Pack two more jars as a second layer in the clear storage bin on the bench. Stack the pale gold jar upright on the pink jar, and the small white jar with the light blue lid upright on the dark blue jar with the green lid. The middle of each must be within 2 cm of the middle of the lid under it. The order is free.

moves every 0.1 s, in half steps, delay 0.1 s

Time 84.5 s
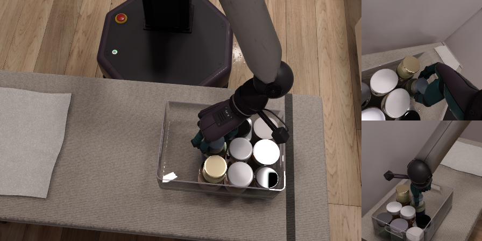C566 R524709328500600500408500461037t515520624i524571625m506572625r490543556l478542551e510588380

hold
hold
hold
Rt500513498i500494499m500493498
Rt500504500i500498500m500497500
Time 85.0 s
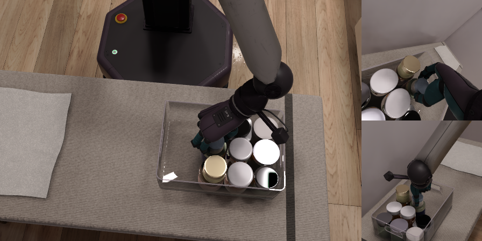C566 R524710328500600500408500461037t515520624i524571625m506572625r490543556l478542551e510588380

Rt500499500i500501500m500501500
Rt500497500i499503500m500503500
Rt500496500i500505500m500505500
Rt500488500i500513500m500513500r500498504l500499504
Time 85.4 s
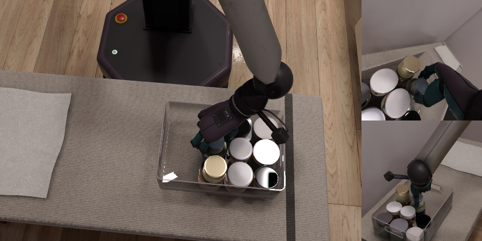C566 R524710328500600500408500461042t514517624i523573625m506574626r490543556l478542551e510588380

Rt501491500i500511500m500511500l500499503
Rt501495500r500498507l501498505
Rm500501500r500499504l500500503
Rr500500504l500500503
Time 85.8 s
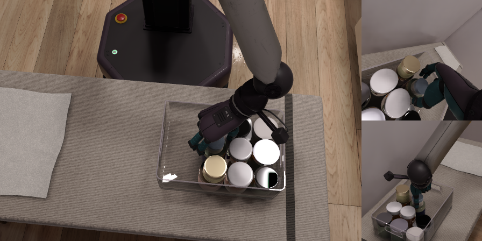C566 R524710328500600500408500461063t515508625i524585625m506586626r490541562l479540555e510588380

Rr500500502l500500503
Rr500500502l500500502
Rr500500502
Rl501500501
hold
Rr500499501
Rl500499501
R500494503
R500490503
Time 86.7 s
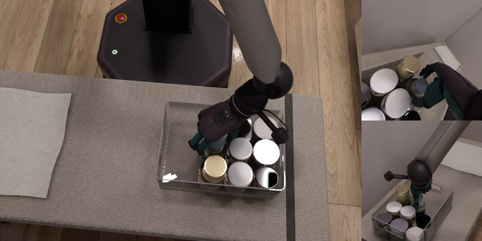C566 R524710328500600500408500461062t515508625i523585625m506585626r490540566l479540559e510588380

R498482501
R498474501
R498464501
R498456501
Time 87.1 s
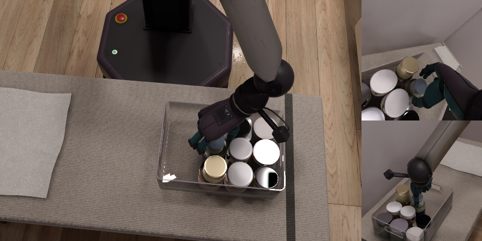C566 R524707328500600500408500461062t515508625i523585625m506585626r490540567l479539560e510586381

R498448501
R500442503
R500438503
R499436506
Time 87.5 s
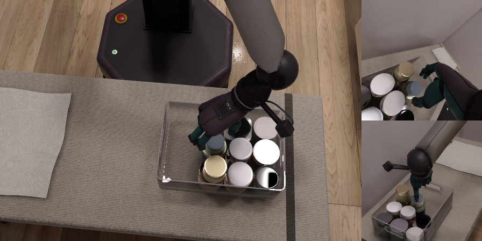C566 R524699328500600500408500461062t515508625i523585625m506585626r490540567l479539560e507581384

R502438516
R503440530
R503446543
R503452550
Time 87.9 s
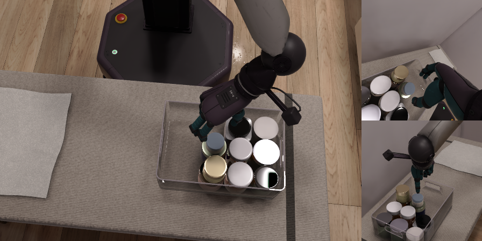C566 R525688330500600500408500461062t515508625i523585625m506585626r490540567l479539560e504575389

R504460555
R503464558
R503468558
R505472556
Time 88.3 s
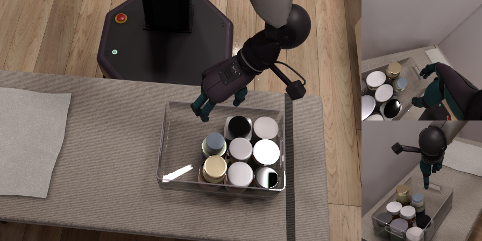C566 R525681339500600500408500461062t515508625i523585625m506585626r490540567l479539560e502569397

R504476552
R503478548
R503482540
R501486534e502486526
